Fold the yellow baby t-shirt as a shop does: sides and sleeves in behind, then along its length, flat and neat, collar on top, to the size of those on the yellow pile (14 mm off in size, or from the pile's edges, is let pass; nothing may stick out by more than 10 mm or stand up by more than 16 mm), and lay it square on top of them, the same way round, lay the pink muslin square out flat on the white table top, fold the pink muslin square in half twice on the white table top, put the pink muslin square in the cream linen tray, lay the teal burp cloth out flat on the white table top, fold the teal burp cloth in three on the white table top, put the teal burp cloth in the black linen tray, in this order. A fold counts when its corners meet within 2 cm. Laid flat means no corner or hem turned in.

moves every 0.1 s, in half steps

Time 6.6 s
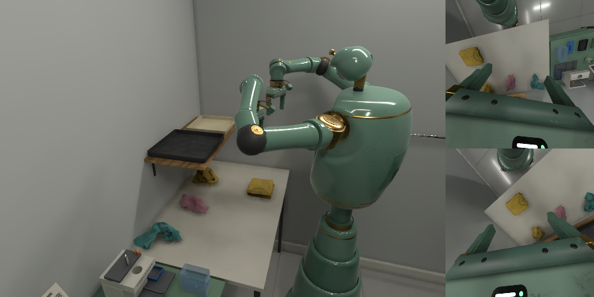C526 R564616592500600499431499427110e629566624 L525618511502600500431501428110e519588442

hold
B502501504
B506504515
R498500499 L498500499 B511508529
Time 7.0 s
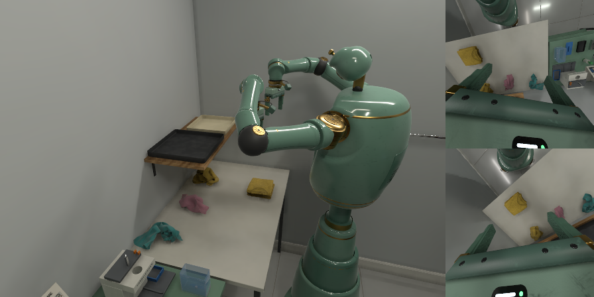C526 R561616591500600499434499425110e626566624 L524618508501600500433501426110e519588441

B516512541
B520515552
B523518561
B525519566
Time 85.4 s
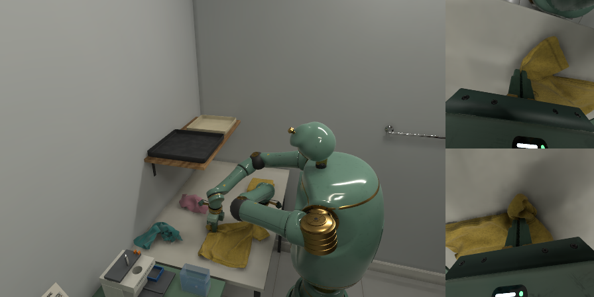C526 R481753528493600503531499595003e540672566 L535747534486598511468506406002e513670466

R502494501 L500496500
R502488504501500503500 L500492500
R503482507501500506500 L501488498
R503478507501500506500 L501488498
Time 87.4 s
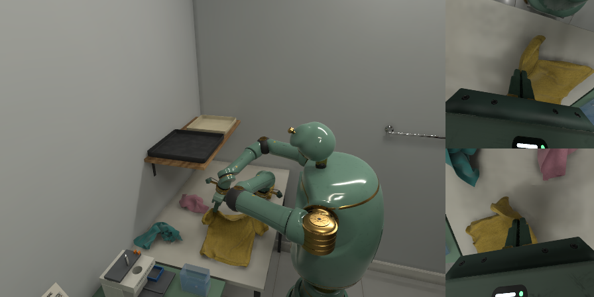C526 R483728538469595506530504595003e551659583 L534728529486599507468502405002e509657465

R500476514499500509500 L496474488
R499478513499500509500 L496474488497500501500
R501480510498498506500 L498476489
R502482511498498506500 L498480492
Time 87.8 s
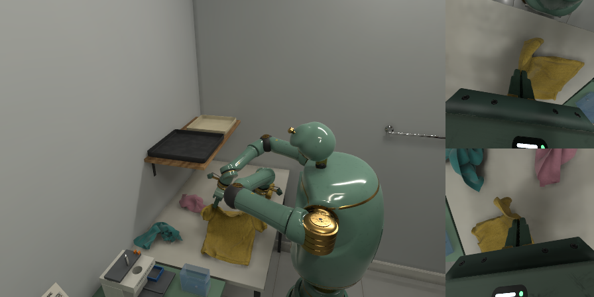C526 R483723541464593504529507595003e554657587 L534723527485599506468501405002e507653463

R502484508 L500484493
R500488507500500504500 L500488493
R499492502
R500496500
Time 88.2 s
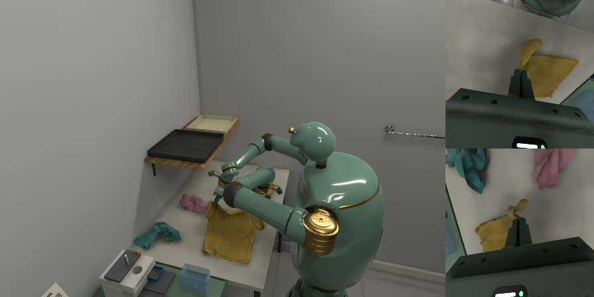C526 R482721542461592504529508595003e556657588 L533721526485599506468501405002e506651462

hold
hold
hold
hold
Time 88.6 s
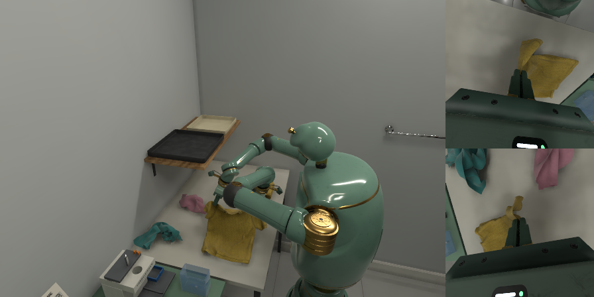C526 R482721542461592504529508595003e556657588 L533721526485599506468501405002e506651462

hold
hold
hold
hold
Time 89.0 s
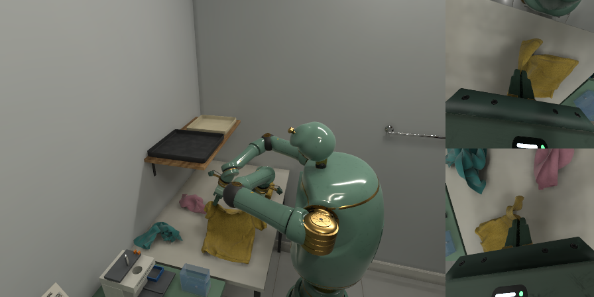C526 R482721542461592504529508595003e556657588 L533721526485599506468501405002e506651462

L500498500
hold
hold
hold
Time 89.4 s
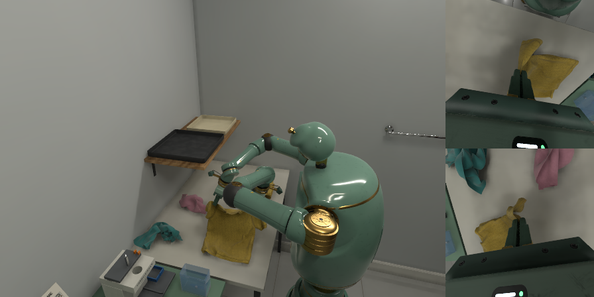C526 R482721542461592504529508595003e556657588 L533721526485599506468501405002e506651462

R499500497 L501500498 B500499500
R499500494 L502500494 B500498500
R498498492 L499498490 B500496500
R499498487 L497498486 B501494500
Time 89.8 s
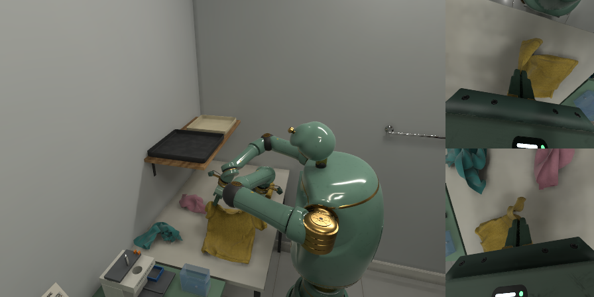C526 R482721542461592504529508595003e556657589 L533721526485599506468501405002e506651462

R498498484 L497500486 B501492500
R496500483 L496500483 B501491501
R497498479 L497498479 B501489501
R497498475 L495498475 B501488500
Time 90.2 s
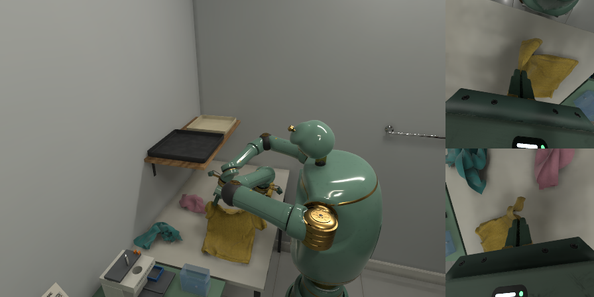C526 R482721542461592504529508595003e554657590 L533721526485599506468502405002e505650463

R496500473 L495500475 B501487500
R496500473 L494500472 B501486501
R495498471 L495500471 B502484501
R493498470 L496498469e486502477 B502484501
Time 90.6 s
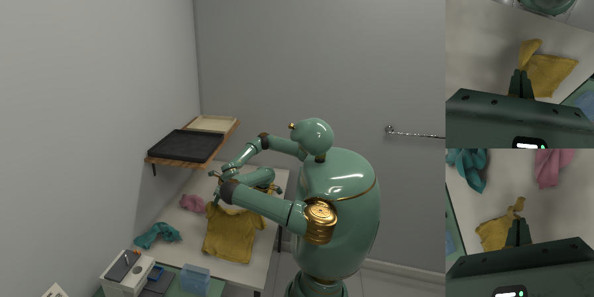C526 R482721542461592504529508595003e552657593 L533721526485599506468501405002e503649464

R493500470 L493498470 B502484501
R495500468 L493500467 B501484500
R495498468 L495500468 B501483500
R496498469 L496498469 B502483501
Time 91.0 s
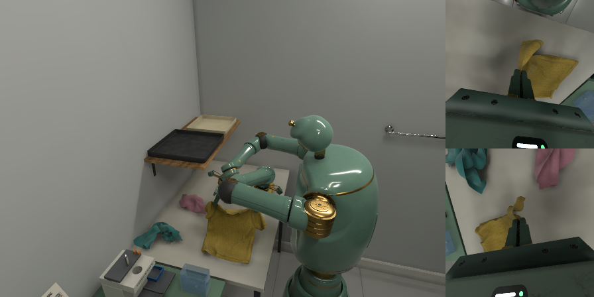C526 R482721542461592504529508596003e549657595 L533721526485599507468502405002e502649466

R495498471 L493498470 B502484501
R492500471500502500500 L493500470 B501485500
R495498471 L495500471 B501486500
R497498475 L497500475499500502500 B501487501
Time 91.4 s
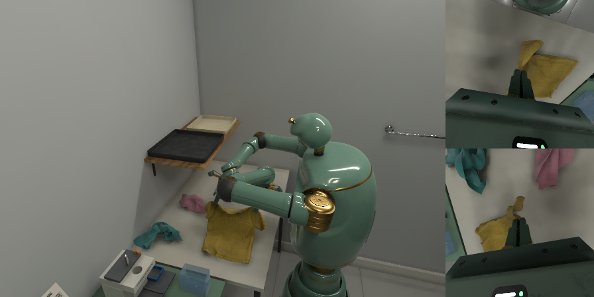C526 R482721542461592504529508595003e547657597 L533721526485599506469501405002e501648467

R495500478 L495500478 B501487501
R496500481 L494498480 B501489501
R498498482 L498498482 B501491500
R499498483 L498500484 B501492500
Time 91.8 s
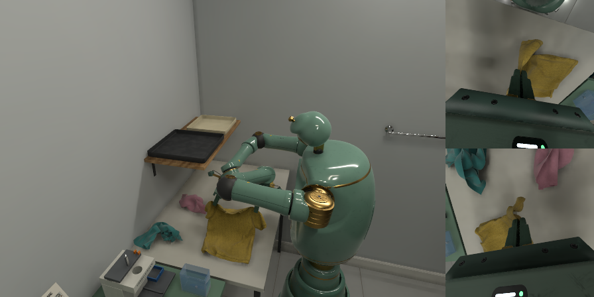C526 R482721542461592504529508595003e545658598 L533721526485599506469501405002e501647468

R499498487 L499500487 B501493500
R498500492 L500498493 B501496500
L500498496 B500498500
hold
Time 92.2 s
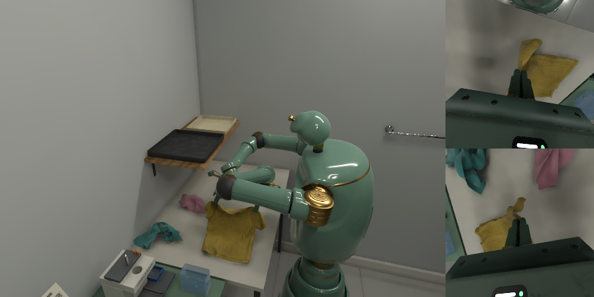C526 R482721542461592504529508595003e545658598 L533721526485599506469501405002e501646468

hold
hold
hold
hold
hold
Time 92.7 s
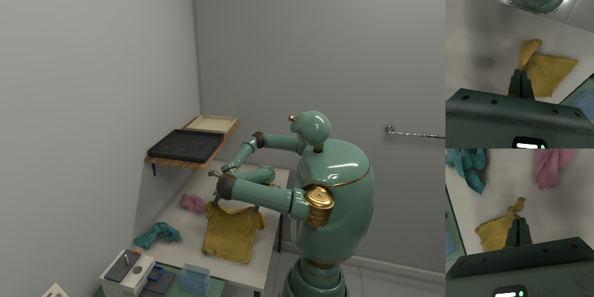C526 R482721542461592504529508595003e545658598 L533721526485599506469501405002e501646468

hold
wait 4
R502504504497500501500 L502504504498500499500
R503508507494498501500 L505508508496500500500
R504512512493498500500 L505512510
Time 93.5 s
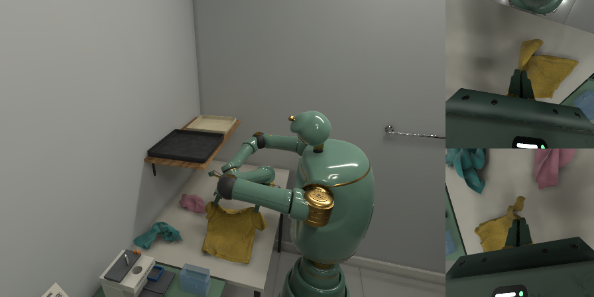C526 R483723543461592502528510595003e546659600 L534722527485599504468499405002e501647470

R504512512492498502500 L505514510496500500500
R504514512492498502500 L507514512494498498500
R505516515490498501500 L507514514493498500500
R505516518490498501500 L507516514493500500500
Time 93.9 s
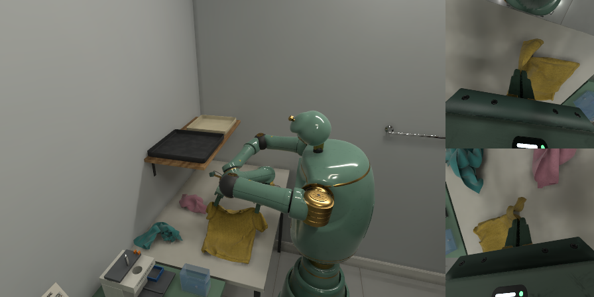C526 R483726547461592495527516595003e549663604 L535726530485599499469495405002e503649475

R506518516489498502500 L506518516494500498500
R506518516489498502500 L507520514494500498500
R505518518487498501500 L509520515493500500500
R505518518487498501500 L509518515493500500500
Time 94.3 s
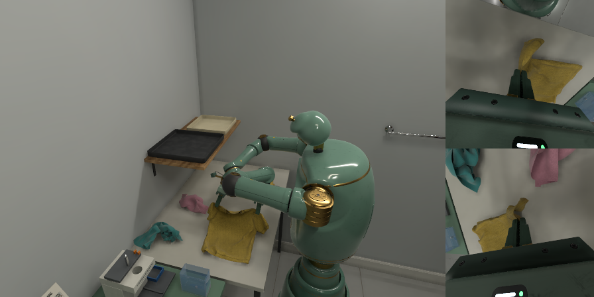C526 R484730550460591487526525593003e554667609 L537730534486599494469490406002e506652480

R507518519487498501500 L508518517494500498500
R505520518489498502500 L506518516494498498500
R504520517489498502500 L507518514493498500500
R505518515489498502500 L509518515493500500500
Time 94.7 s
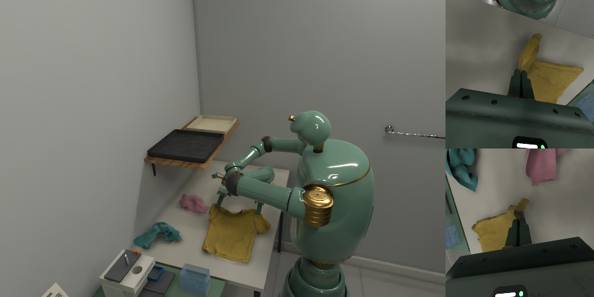C526 R485734554459589479524533591003e560672613 L538734537487598489469485406002e509654486

R506516516489498502500 L507518514494500498500
R506516513489498502500 L506518513496500500500
R506518513488498500500 L506518513496500500500
R505518515487498501500 L506518513494500501500
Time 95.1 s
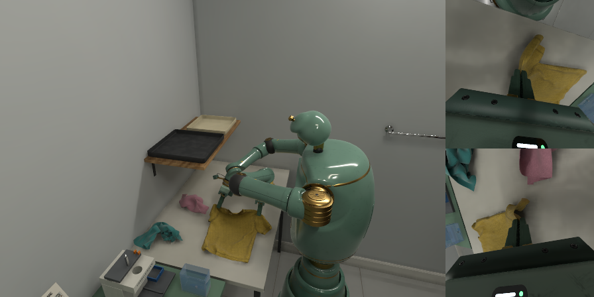C526 R486738557459587472523539589003e565675616 L539738540488598485469482407002e512658490

R505520515489498502500 L506518513
R505520515488498504500 L507520514494500501500
R505518515488498504500 L507520514
R506520516486496503500 L506520516496498500500e517530514
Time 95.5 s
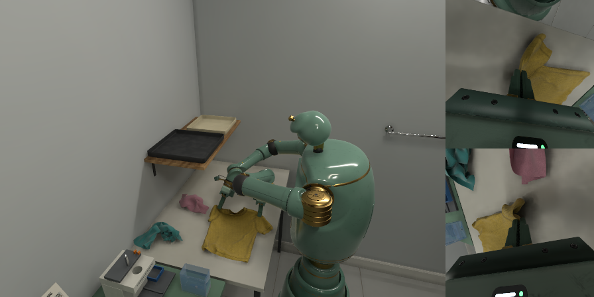C526 R487743561457583463520549585003e569679618 L540743543487597481469478407002e516661494

R506520516487496501500 L505520515496498500500
R506518513487498501500 L505520515494500501500e520534513
R507518512489498502500 L506520513
R504516512489498502500 L506518513497500501500e518528512
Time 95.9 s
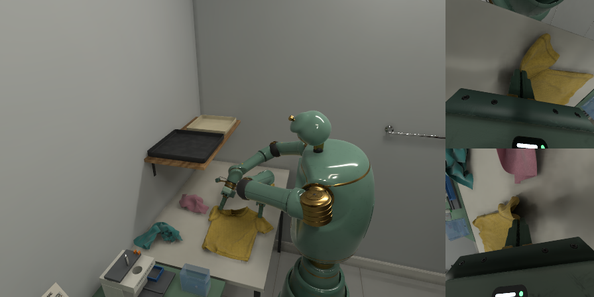C526 R489747564457578455518556581003e573683619 L541747546487597478470475408002e520668497

R504516512489498502500 L505516510497500501500
R505514510491500503500 L505514510497500501500e517534506
R503512509492500502500 L503512509497500501500e517544499
R503510507494498501500 L503510507497500501500e517544496
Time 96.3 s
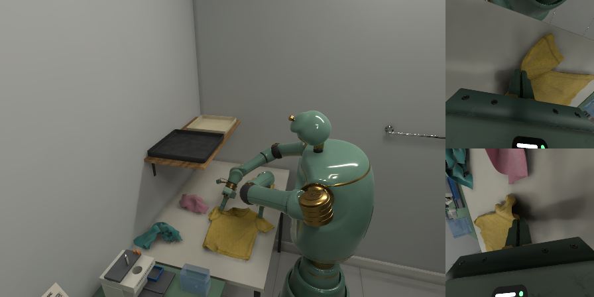C526 R489750566457575449516562577003e576686619 L542750549488596475470473409002e524675498

R501506506494498501500 L502508504e514536497
L503506502499500502500
R502500501 L502502501
hold
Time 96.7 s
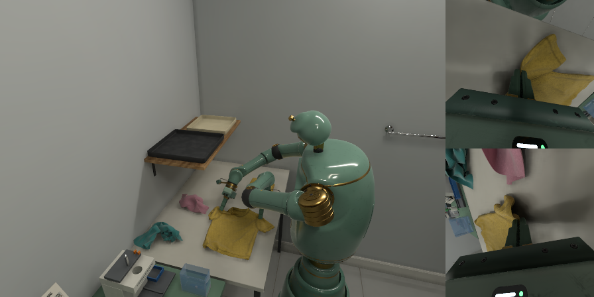C526 R489751567457573448516563576003e577687619 L542752549487596475470472409002e526680498

hold
hold
hold
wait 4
R501500498500500500515 L501498498500500500515
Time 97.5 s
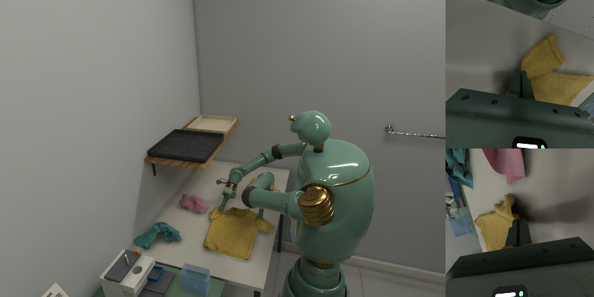C526 R489751567457574448516563576003e577687619 L542752549487596475470472409002e526680498

R501498498500500500506 L501498498500500500506
R501498498500500500505 L500498500500500500506
R500498500
R500498500500500500508 L500498500500500500505
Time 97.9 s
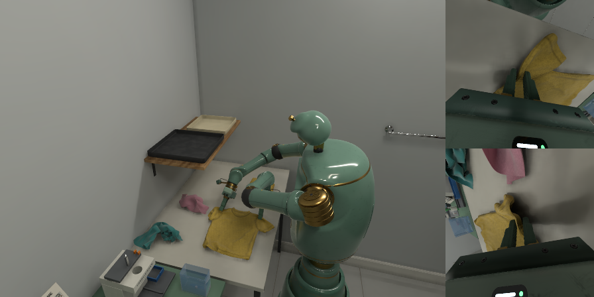C526 R489751567457574448516563576022e577687619 L542751549487596475470472409022e526680498

R500496500 L501498498
hold
R503492502 L502494501
R503488507503500499504 L502488504500500500504
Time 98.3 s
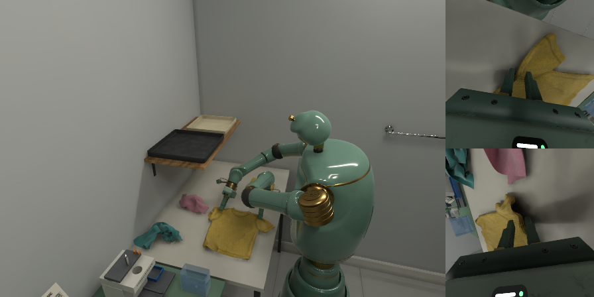C526 R489750567457574448516563576022e577686620 L542751549487596475470472409022e526679498

R506480513506500499500 L504480505503500499500
R510476518507502497504 L503472507504500498504
R510470521509502497500 L503468507506500499500
R510470521509502497500 L503464507507500497500
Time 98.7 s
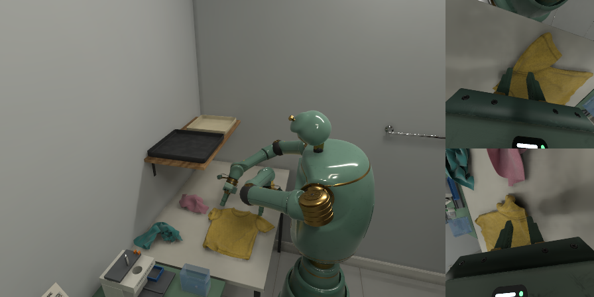C526 R491744571457577453518558580030e578682622 L543745551488597478470475408030e524676498

R510470518512502496500 L503464507507500497500
R510472511512500496500 L501468506507500497500
R507472507508504495500 L501472503506504499500
R506474502502512497500 L498474496503508499500
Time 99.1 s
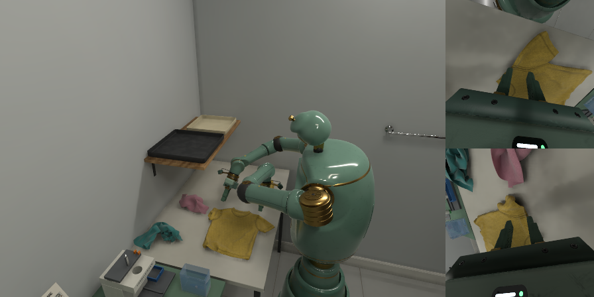C526 R493739573459581459521552583030e579677625 L543739552490598482468480407030e521672496

R504476498500516496500 L492474490500514500500
R505478496499518494500 L486474484498516499500e482492484
R504478493497522493500 L479474477498520499500
R505478492496524495500 L474476474499524502500
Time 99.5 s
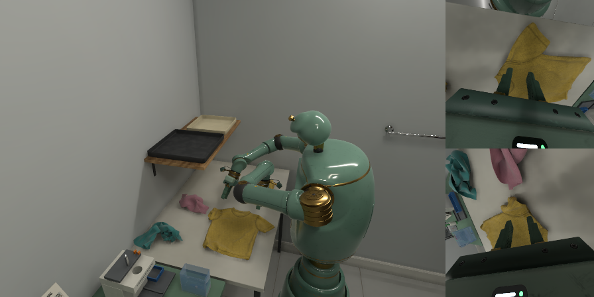C526 R494734573456583465536552577030e580675626 L540732548488598484455480413030e517670493

R505478492498526496500 L472476470499526502500
R505478492499528494503e498488503 L470474466497528501503
R505476492497530493500 L465474463497530501500
R508478491497532493500 L459474460497530501500
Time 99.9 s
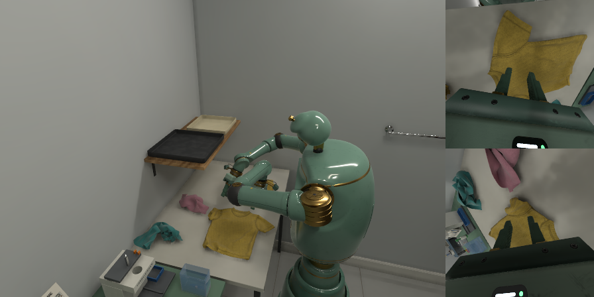C526 R495729571453584473554552567033e580673627 L532727541483598486438479425033e510667485

R508478491497532493500 L457476456497532501500
R509478489497532491500 L456476455497534501500e470500443
R508478488497534491500 L454476454497536501500
R509480487495536492500 L453476451497536501500
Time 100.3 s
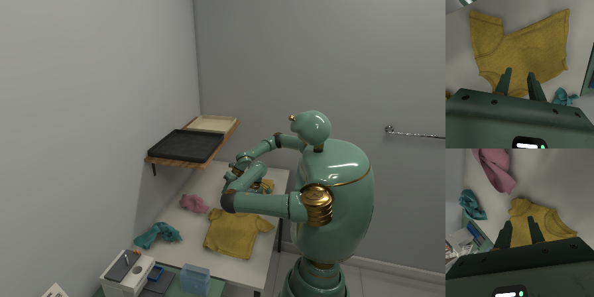C526 R497725569452586483571549550033e578671626 L523722531480597490421478443033e504666473

R509480489497536493500 L452476450496536502500
R509480489498534492500 L450478449496538502500e479508429
R509480487498534492500 L452478450497538501500
R509482487497534491503 L452480450497536501503
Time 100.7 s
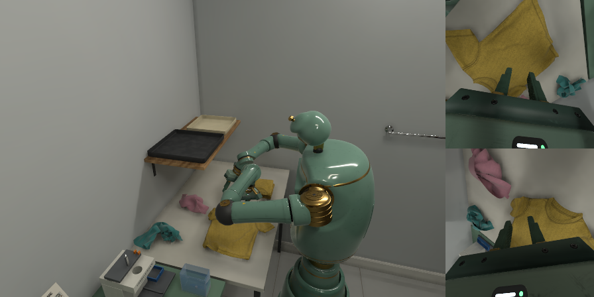C526 R498721567454588492583546531033e574671624 L514718522477597494409477465033e499667457

R510482488495534492500 L452478450497534501500
R511484490497534493504e474486488 L453480451497534501504e499518428
R509484489498532492500 L455482452499534502500
R508484488498530492500 L454482454498534503500
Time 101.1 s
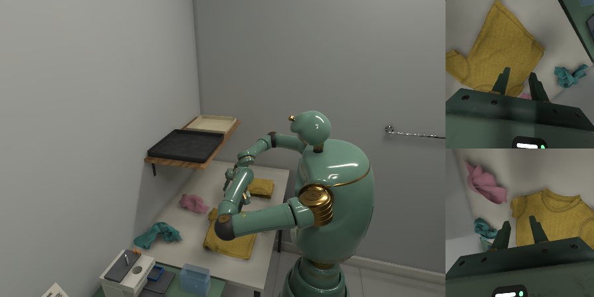C526 R500717565458591501590542508040e569668622 L504714511476597499403476490040e498671442

R508486488497528493500 L456482457496532502500
R509486489497528493500 L461484461497530501500
R508488491497526493500 L463484462497528501500
R508488491499524494500 L466486464499526502500e512518455
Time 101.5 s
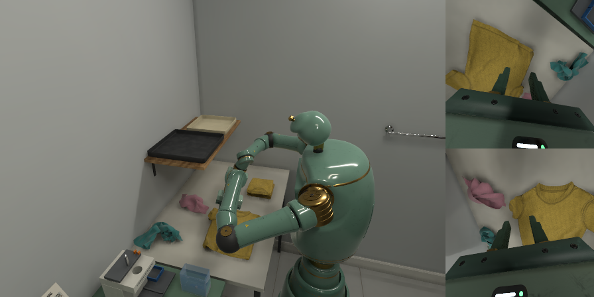C526 R502714562464593508592537486040e564667618 L494710502476597503404475515040e500673430

R507488493499522494500 L470488469499522502500
R507490493498518496500 L475490472499520502500
R506492494498516496500 L479490477499516502500
R505492496499512497500 L483490482500514500500
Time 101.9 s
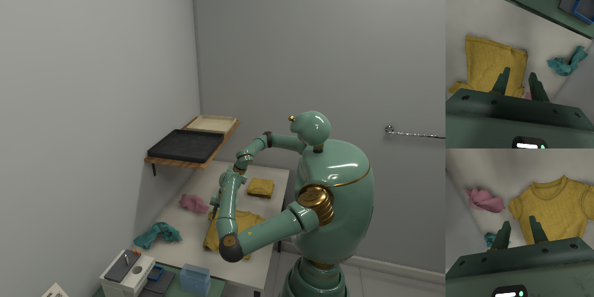C526 R504713561468594511590534473040e561665616 L489707496476597506407475528040e502676422

R502494497501508498500 L489494488498508499500
hold
L500498500
hold
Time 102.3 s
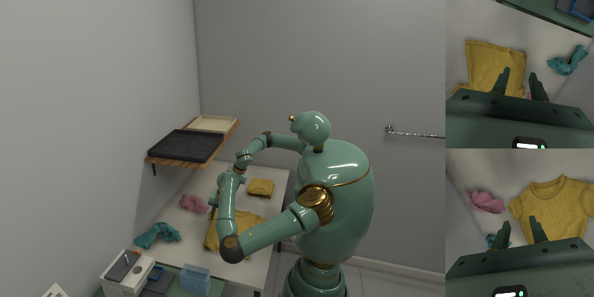C526 R504712560468594512590534471040e560665615 L488707495476597506408475531040e502675421

hold
hold
B500498500
B503488499
B506475498
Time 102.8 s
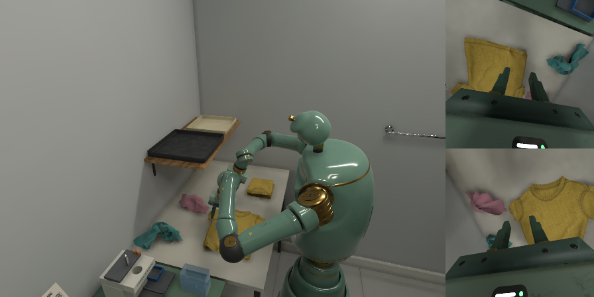C526 R504712563468594513589534471040e560665617 L488707498476597507408475531040e503675423

B508466497
B507468497
B504480498
R501496491500500500500 L501498491502500501500
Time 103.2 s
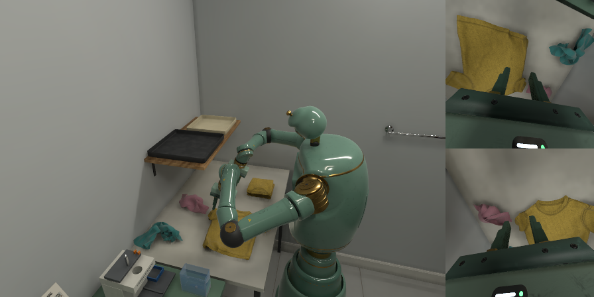C526 R506712577468594512589534470040e562665630 L489707511476597506408475531040e503675436

hold
hold
hold
hold
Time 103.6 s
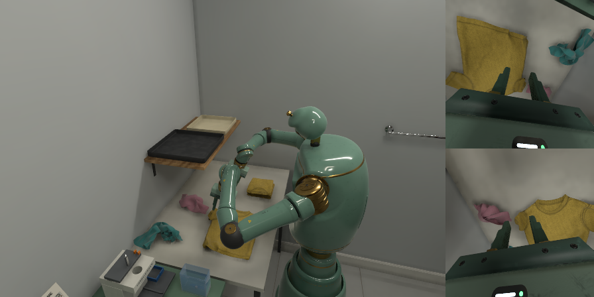C526 R506712576469594512589534470040e562665630 L489707511476597507408475531040e503675436

hold
R502500497 L501500498
R510504495501492498500 L502506508499506502500
R522508492503484495500 L502512516497514501500
